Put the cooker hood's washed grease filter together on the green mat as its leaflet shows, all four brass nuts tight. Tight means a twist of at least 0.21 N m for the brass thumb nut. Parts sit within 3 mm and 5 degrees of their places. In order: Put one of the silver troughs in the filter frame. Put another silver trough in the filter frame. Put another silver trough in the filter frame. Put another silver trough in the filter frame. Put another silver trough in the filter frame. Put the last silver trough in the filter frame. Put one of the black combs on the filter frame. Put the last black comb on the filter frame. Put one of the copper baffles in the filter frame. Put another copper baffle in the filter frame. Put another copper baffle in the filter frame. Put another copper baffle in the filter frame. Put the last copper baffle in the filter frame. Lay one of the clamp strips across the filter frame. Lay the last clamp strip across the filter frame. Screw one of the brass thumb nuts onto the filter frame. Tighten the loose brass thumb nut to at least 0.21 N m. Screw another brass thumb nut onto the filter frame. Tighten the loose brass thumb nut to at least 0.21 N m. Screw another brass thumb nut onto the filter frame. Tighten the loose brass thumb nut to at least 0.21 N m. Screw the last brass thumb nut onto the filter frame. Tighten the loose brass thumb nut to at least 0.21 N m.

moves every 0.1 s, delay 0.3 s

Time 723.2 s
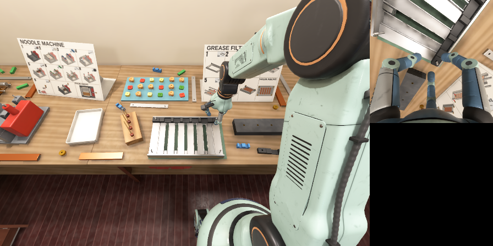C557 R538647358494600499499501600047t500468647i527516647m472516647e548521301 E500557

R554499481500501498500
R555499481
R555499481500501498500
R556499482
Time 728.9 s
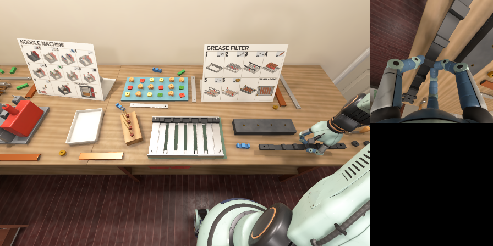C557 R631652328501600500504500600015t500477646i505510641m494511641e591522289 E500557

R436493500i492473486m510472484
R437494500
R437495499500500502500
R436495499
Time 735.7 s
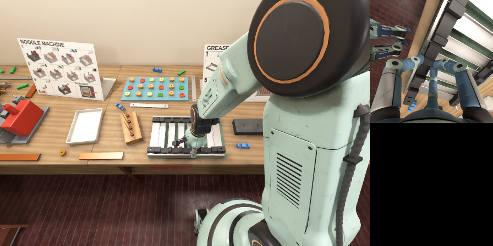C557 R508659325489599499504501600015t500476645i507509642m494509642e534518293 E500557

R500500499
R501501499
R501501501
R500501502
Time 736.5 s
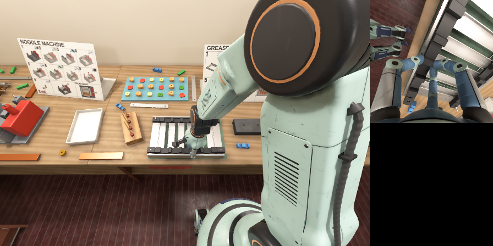C557 R508661325489599499504502600015t500476645i507509642m494509642e533519294 E500557

R501501500
R500502500
hold
R500501501i492474486m507473486
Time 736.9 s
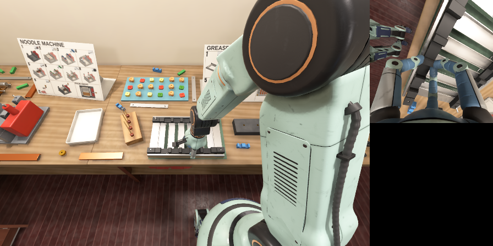C557 R508661324489599499504501600015t500476645i507509642m494509642e533519294 E500557

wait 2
Rt500522490i493489494m507488494
R500500500t500499500i499500500m501500500
Rt500498500i502501500m498501500
Rt500496500i504501500m496502500
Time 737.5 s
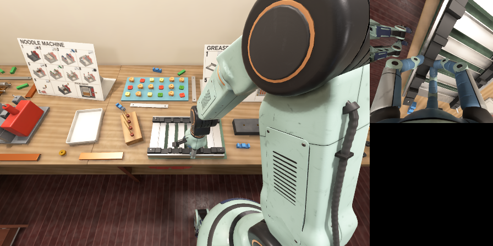C557 R508661325489599499504502600015t500476645i507509642m494509642e533520295 E500557

R500498500t500497500i504501500m496502500
R500496500
R500493500t500500501i510503502m490503502
R500488500t500501500i512503503m488503503
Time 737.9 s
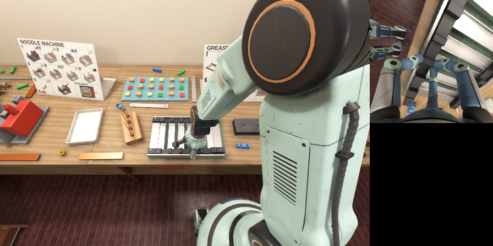C557 R508661324489599499504501600019t500473646i508510642m493510642e533520295 E500557

R500479500t500501500i511503503m489502503
R500472500i507502502m493501502
R500473500m496500501
R500479500t500500501
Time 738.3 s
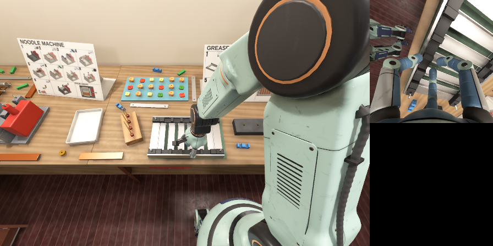C557 R508658325489599499504501600032t500471646i517513644m483513644e534518292 E500557

R500489500i501500501
Ri501500501
hold
hold
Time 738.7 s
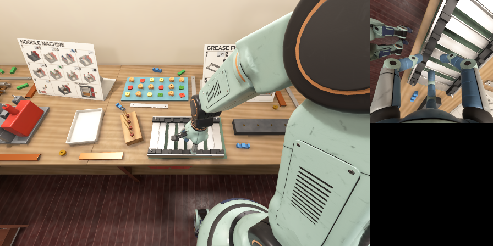C557 R508648325489599499504501600040t500471646i524514646m476514646e538512284 E500557

R487499495t500494500i505503500m494503501
R473499489500500499500t500492500i507504500m492505501
R460500483
R450500478500499499500
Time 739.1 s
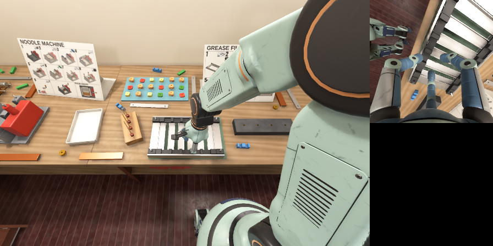C557 R507646324489599499504501600041t500471647i525515647m476514646e539512283 E500557

R445499477500498499500
R445499478500499499500
R444499480500499499500
R444499484500499499500
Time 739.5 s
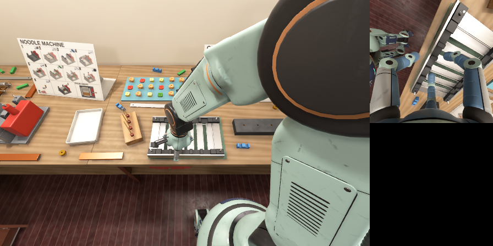C557 R492646317491600499504501600057t500464647i531518647m469518647e531512280 E500557

R443499488500499499500
R442500492
R442500497500499500500
R441500501500499499500
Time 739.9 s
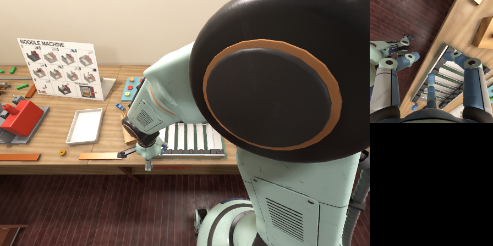C557 R468646308494600500502500600058t500463647i532519647m468519647e519516278 E500557

R441500507500499499500
R442500512500499499500
R444500518
R445500522500499500500
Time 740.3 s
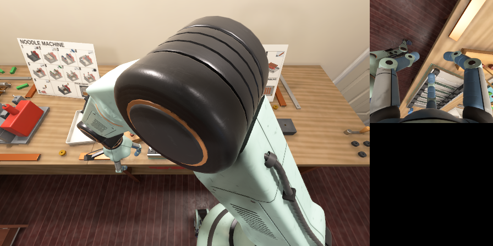C557 R443645306496600500500500600058t500463647i532519647m468519647e504524278 E500557

R447500523500499500500
R448501524501499499500
R455502520
R463504517501499500500
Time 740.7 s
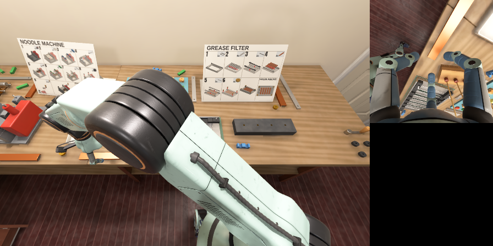C557 R415645313498600500499500600058t500463647i532519647m468519647e489540282 E500557

R473508513
R486517507500499500500
R496520503
R499511501
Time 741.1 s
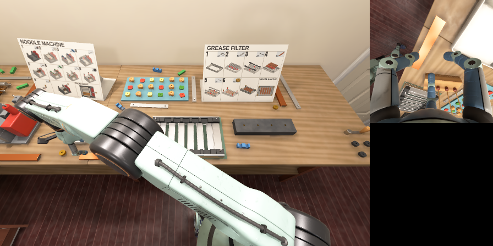C557 R398646320500600500498500600058t500463647i532519647m468519647e476565285 E500557

R500503500
R500500500
hold
R503504499
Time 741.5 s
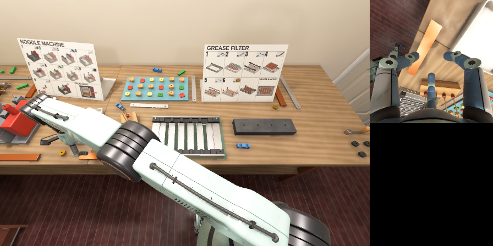C557 R394652322500600500497500600058t500463647i532519647m468519647e472577286 E500557

R512515496500499500500
R518524494
R517526494500499501500
R512526495
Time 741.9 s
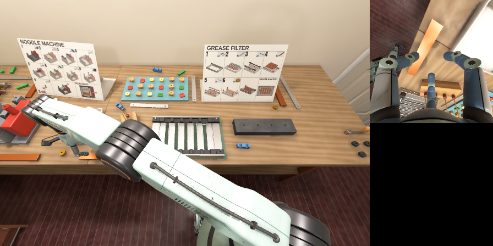C557 R396654321500600500497500600058t500463647i532519647m468519647e473575286 E500557

R506523498
R501518500
R499513500
R500509500
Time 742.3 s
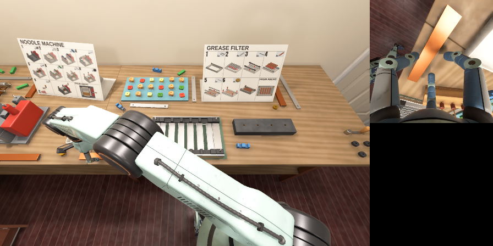C557 R402665319499600500496500600058t500463647i532519647m468519647e475568286 E500557

hold
hold
Rt500510500i491495500m508495500
Rt500513500i489494500m510494500
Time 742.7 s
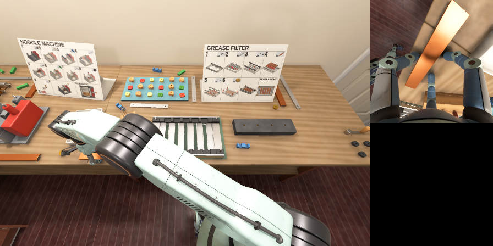C557 R402670319499600500496500600057t500463647i532518647m468518647e474571287 E500557

Rt500513500i489494500m511494500
Rt500501500i501500500m511494500
Rt500513495i488491494m512491494
Rt500526487i472481482m526482483
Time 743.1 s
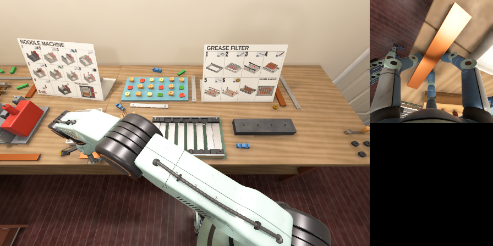C557 R402670319499600500496500600045t500470647i526516647m473516647e474571287 E500557

Rt500538477i461475469m536477470
R500500500t500537478i468477473m531477473
R500496500i481478481m520478480
R500491500i482477482m519478481
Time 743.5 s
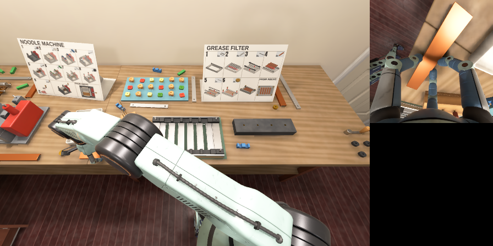C557 R402670319500600500495500600026t500472647i511514642m489514642e474571287 E500557

R500484500m520478481
R500476500
R500470500
R500466500i481477480m520478480
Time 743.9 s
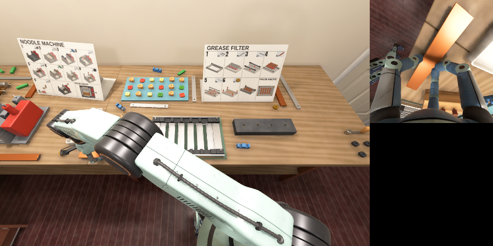C557 R402667319499600500496500600022t500473646i504514639m494514640e475570287 E500557

R500472500
R500485500
hold
hold
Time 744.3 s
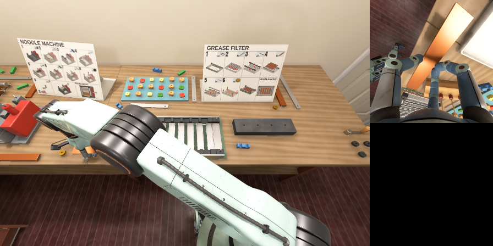C557 R402654319499600500496500600022t500473646i504514640m494514640e477563286 E500557

hold
R513498495500493499500
R529495490500484499500
R545491488500477500500
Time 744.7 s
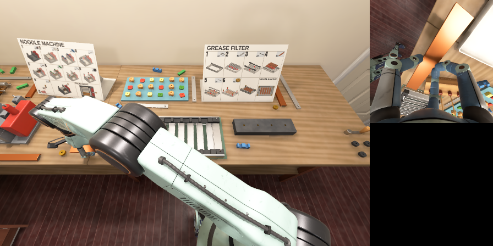C557 R402652319499600500496500600022t500473646i504514640m494514640e477561285 E500557

R556490488500472499500
R560490492499469498500
R560491498499469498500
R560493507499469498500
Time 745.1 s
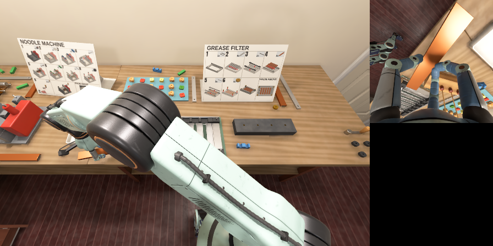C557 R417650316500600501470499595022t500473646i504514640m494514640e484548284 E500557

R560494515498469498500
R554497525498470498500
R549499534499470498500
R547501540499470498500
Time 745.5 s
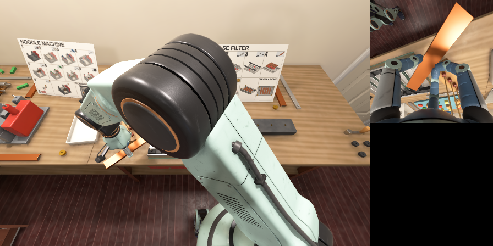C557 R443647317501600500429501571022t500473646i504514640m494514640e499531283 E500557

R543505541499470498500
R540511540499471498500
R533517534499474498500
R520523521499481499500
